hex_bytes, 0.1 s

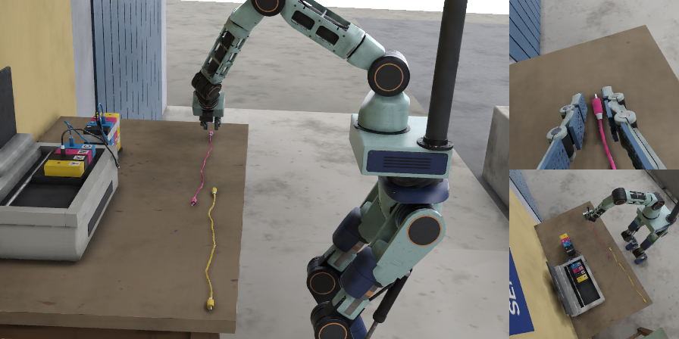R -114 693 2128, 1 67 74, 100 0 -2, 24. Base. Camera 737, 2 37 93, 100 -4 0

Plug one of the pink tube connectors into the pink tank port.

7E37FF819800800800D95800800800
